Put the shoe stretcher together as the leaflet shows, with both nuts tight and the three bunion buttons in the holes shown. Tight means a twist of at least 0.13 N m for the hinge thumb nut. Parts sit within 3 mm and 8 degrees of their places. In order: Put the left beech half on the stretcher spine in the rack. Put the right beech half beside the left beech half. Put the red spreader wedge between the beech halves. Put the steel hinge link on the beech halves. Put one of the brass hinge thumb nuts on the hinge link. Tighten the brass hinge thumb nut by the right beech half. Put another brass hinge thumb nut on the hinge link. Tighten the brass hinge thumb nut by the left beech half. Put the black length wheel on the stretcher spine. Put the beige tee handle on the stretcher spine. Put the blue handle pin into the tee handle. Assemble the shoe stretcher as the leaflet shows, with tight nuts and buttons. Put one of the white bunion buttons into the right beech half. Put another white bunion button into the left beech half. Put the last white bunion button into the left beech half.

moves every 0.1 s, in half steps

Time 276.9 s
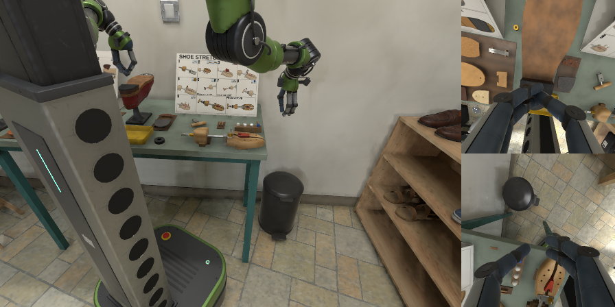C534 R556589459501600501529500404023t500479646i512519646m488519646e502516380 L390561489500600500600500504000t500501644i512499645m488499646e396517406

R499498498500500500500 Lt500495498i500504498
Lt500498499i500502499m500502499
Lt500499499
Li500501499m500501499
Lt500496498i500503498m500503498
Lt500492496i500506497m500507497
Lt500488493i500510495m500510495
Lt500490494i500509496m500509496
Lt500493496i500506497m500506497
Lm500506497
hold
Lt500493496i500506497
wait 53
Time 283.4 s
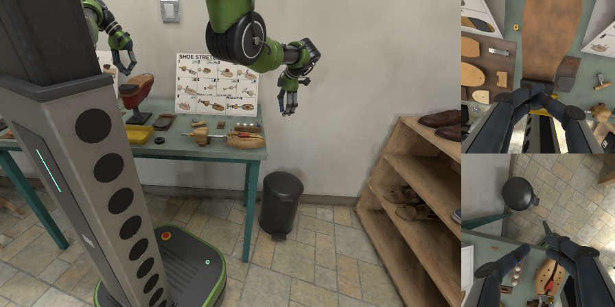C534 R556589459501600501529500404023t500479646i512519646m488519646e502516380 L390561489500600500600500504000t500499642i512501644m488500645e396517406

L495500503500494500500t500496498i500503498m500503498
L490500507500486500500t500506501i500493501m500494500
L487500515500478500500t500517503i500484502m500485502
L484500518500472500500t500520503i500483502m500483502
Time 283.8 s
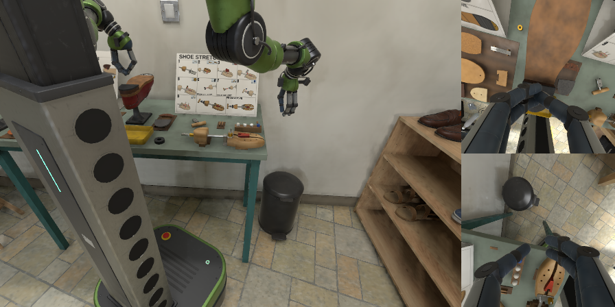C534 R556589459501600501529500404023t500479646i512519646m488519646e502516380 L389561491500600500599500513000t500507643i512493645m488493645e396517407

L480500524500466500500i500485502m500485502
L477500526500462500500i500492501
L475500527502462499500
L476500529503460501500
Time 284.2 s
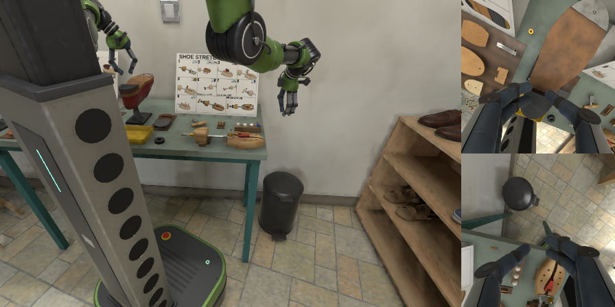C534 R556589459501600501529500404023t500479646i512519646m488519646e502516380 L385561496501600500593499536020t500520646i512482647m488482646e396518409

L476500529501460502500
L474502530501460502500
L472502531500460500500
L472504531502460499500
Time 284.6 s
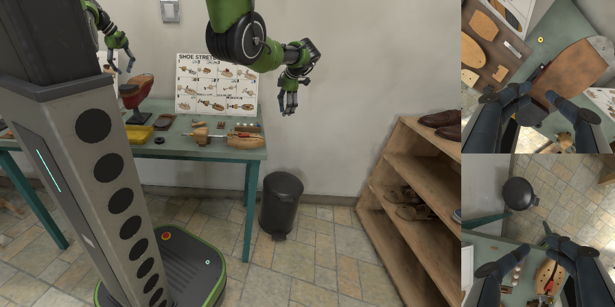C534 R556589459501600501529500404023t500479646i512519646m488519646e502516380 L380562502501600500581500558021t500520646i512482647m488482647e395518411

L472502531502460499500
L473502532501460502500
L471504533501460502500
L470508531501462502500
